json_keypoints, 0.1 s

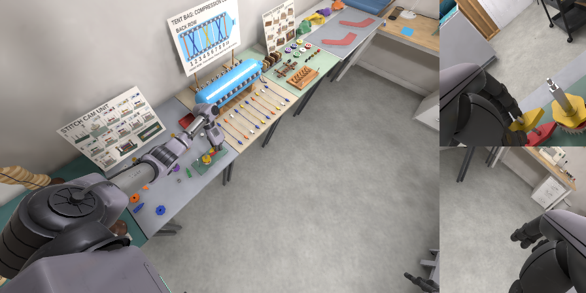R 455 -425 311, 0 0 -100, 100 0 0, 96, tips 15 -12 123, 26 105 124, 5 106 125, -16 106 122, -40 102 103. L 484 366 92, -1 0 -100, 8 100 0, 13, tips 15 -33 124, 22 -62 125, 5 -61 125, -12 -43 56, -28 -40 50. Base. Head 45 62. Camera 205 45 899, 33 33 -88, 71 -71 0
{"right": {"points": [454.7, -424.9, 431.2, 396.6, -424.9, 311.2, 512.6, -424.9, 311.1], "thumb": [15.0, -12.0, 123.1], "index": [25.9, 105.4, 124.4], "middle": [5.0, 106.2, 125.3], "ring": [-16.1, 106.2, 121.7], "little": [-39.7, 102.0, 103.2]}, "left": {"points": [484.9, 366.1, 212.2, 485.3, 382.2, 92.1, 482.5, 349.1, 92.3], "thumb": [15.3, -33.2, 124.3], "index": [21.8, -61.9, 125.0], "middle": [5.0, -60.7, 125.1], "ring": [-11.8, -43.0, 56.1], "little": [-27.7, -39.9, 50.5]}, "base": [0.0, 0.0, 0.000], "head": [0.786, 1.083]}

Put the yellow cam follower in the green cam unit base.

{"right": {"points": [454.9, -424.9, 431.3, 396.8, -424.9, 311.3, 512.8, -424.9, 311.3]}, "left": {"points": [485.3, 366.0, 212.3, 485.1, 375.6, 92.3, 483.5, 355.6, 92.3], "thumb": [14.3, -33.2, 124.3], "index": [21.8, -61.9, 126.0], "middle": [5.0, -59.7, 125.1], "ring": [-11.7, -43.1, 56.1], "little": [-27.5, -40.0, 50.4]}, "base": [0.2, 0.0, 0.000], "head": [0.788, 1.080]}
